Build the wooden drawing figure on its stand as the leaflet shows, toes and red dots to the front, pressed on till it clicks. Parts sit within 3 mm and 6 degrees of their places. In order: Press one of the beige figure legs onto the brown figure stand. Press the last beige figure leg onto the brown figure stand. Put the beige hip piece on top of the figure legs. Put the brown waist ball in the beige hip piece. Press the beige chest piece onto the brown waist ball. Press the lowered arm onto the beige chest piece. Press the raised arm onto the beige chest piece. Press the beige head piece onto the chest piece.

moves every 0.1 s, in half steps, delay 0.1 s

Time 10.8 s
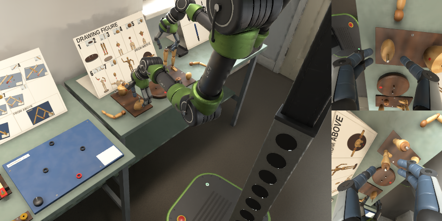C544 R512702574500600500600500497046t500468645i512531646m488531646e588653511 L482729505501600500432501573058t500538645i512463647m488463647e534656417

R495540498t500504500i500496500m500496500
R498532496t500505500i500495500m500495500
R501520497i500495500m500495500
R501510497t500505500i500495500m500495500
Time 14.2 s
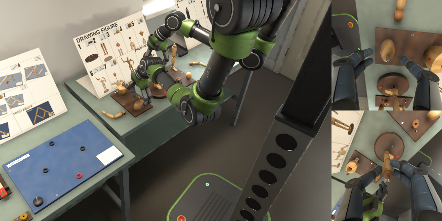C544 R500702536502600500600498495015t500483644i512516646m488517646e594656497 L482729505501600500432501573058t500538645i512463647m488463647e534656417

R499514498
hold
Rm500485494
hold
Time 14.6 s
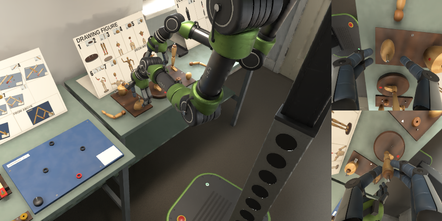C544 R500704536502600499600498494015t500483644i512516646m488517646e594656497 L482729505501600500432501573058t500538645i512463647m488463647e534656417

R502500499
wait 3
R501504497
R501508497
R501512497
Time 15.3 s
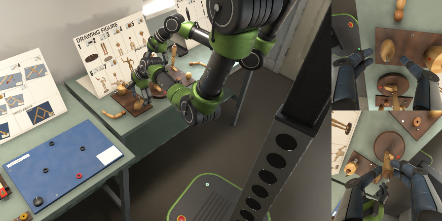C544 R500705536502600499600498494015t500483644i512516646m488517646e594656497 L482729505501600500432501573058t500538645i512463647m488463647e534656417

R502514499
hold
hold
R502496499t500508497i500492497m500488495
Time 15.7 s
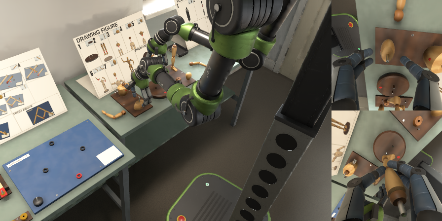C544 R500707536502600499600498494003t500490642i512510644m488512645e594656497 L482729505501600500432501573058t500538645i512463647m488463647e534656417

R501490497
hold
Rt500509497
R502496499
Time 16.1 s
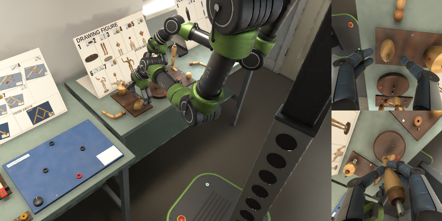C544 R500706536502600499600498494003t500490642i512508644m488512645e594656497 L482729505501600500432501573058t500538645i512463647m488463647e534656417

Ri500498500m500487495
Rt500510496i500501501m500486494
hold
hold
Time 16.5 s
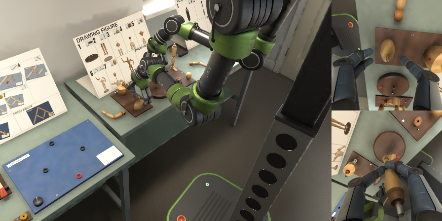C544 R500706536502600499600498494001t500491643i512505643m488513645e594656497 L482729505501600500432501573058t500538645i512463647m488463647e534656417

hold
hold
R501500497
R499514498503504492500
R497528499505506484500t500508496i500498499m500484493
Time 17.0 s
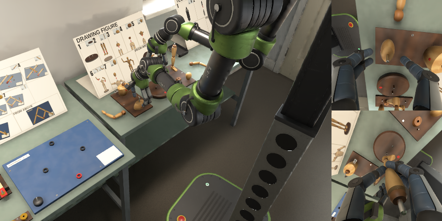C544 R500706536502600499600498494001t500491643i512506644m488513645e594656497 L482729505501600500432501573058t500538645i512463647m488463647e534656417

R496540500508508480500
R494540501506508481500
R498530501504506487500
R498516501
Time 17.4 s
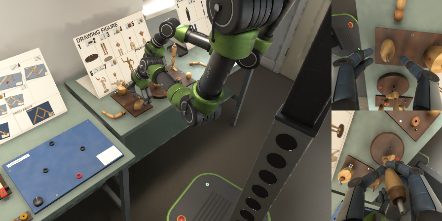C544 R499711536511599501599489490001t500490643i512506643m488512645e590656498 L482729505501600500432501573058t500538645i512463647m488463647e534656417

hold
hold
Ri500499500
hold
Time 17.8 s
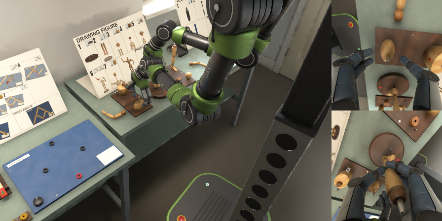C544 R499714536514599502598486489001t500490643i512506643m488512645e588655499 L482729505501600500432501573058t500538645i512463647m488463647e534656417

R501500497501496502500
R501506497501492502500
R504510498501490502500
R504512498
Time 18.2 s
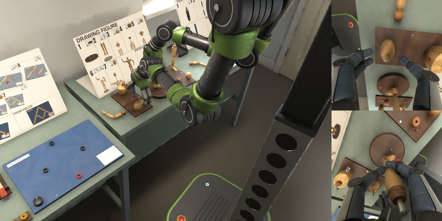C544 R499714536514599503599487490001t500490643i512506643m488512645e588655498 L482729505501600500432501573058t500538645i512463647m488463647e534656417

R502510499
R502508499
hold
hold
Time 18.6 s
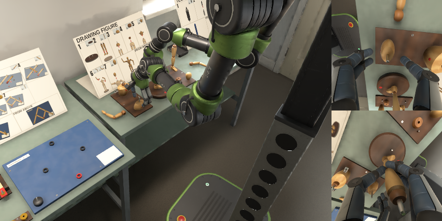C544 R499716536513599503599487493001t500490643i512506643m488512645e589655498 L482729505501600500432501573058t500538645i512463647m488463647e534656417

Ri500500501m500484492
hold
hold
R501500497
R501504497
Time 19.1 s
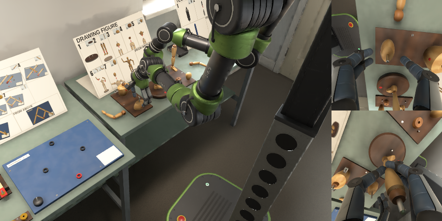C544 R499716536513599503599487493001t500490643i512505644m488512645e589655498 L482729505501600500432501573058t500538645i512463647m488463647e534656417

R501506497
R502506499t500507497m500487494
Rt500502499m500496498
Rt500499500i500501500m500501500
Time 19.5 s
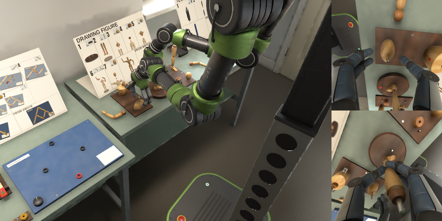C544 R499717536513599503599487493002t500490643i512505644m488512645e589655498 L482729505501600500432501573058t500538645i512463647m488463647e534656417

Rt500498500i500503500m500502500
Rt500497500i500504500m500503500
Rt500496500i500506501m500503500
Rt500486501i500519502m500513500
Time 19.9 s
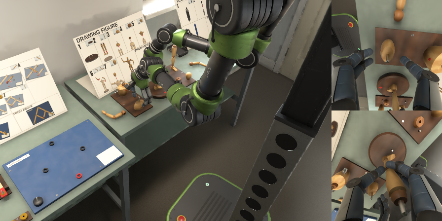C544 R499717536513599503599487493007t500487643i512507643m488516646e589655498 L482729505501600500432501573058t500538645i512463647m488463647e534656417

Rt500483502i500528502m500518500
Rt500486502i500527502m500517500
Rt500492501i500512501m500506500
Rt500496501i500501501
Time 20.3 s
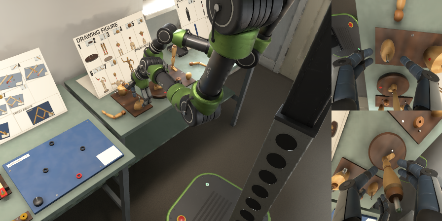C544 R499717536513599503599487493045t500471645i512533646m488534646e589655498 L482729505501600500432501573058t500538645i512463647m488463647e534656417

Rm500497500
hold
hold
R501498497500498500500i500499500
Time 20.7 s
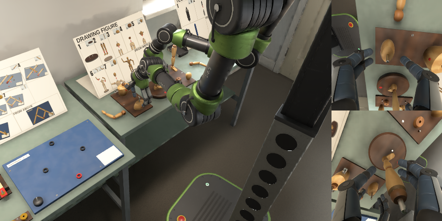C544 R499717536513599503599487493046t500468646i512532647m488532646e589655498 L482729505501600500432501573058t500538645i512463647m488463647e534656417

R501492497498486501500
R501486497497472504500
R504480498496462505500
R504478498495456507500
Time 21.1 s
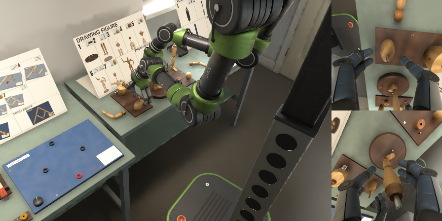C544 R499717536513599503599487499046t500468646i512531647m488531646e589655499 L482729505501600500432501573058t500538645i512463647m488463647e534656417

R504478498495454507500
R504478498495454507500
R503478496496454506500
R503478496496454506500
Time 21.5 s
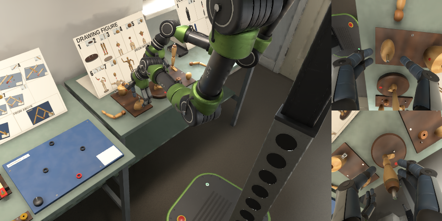C544 R500713536508600503597491524046t500468646i512531647m488531646e589655499 L482729505501600500432501573058t500538645i512463647m488463647e534656417

R504478498496454505500
R504478498494454505500
R504478498494454505500
R504478498494454505500
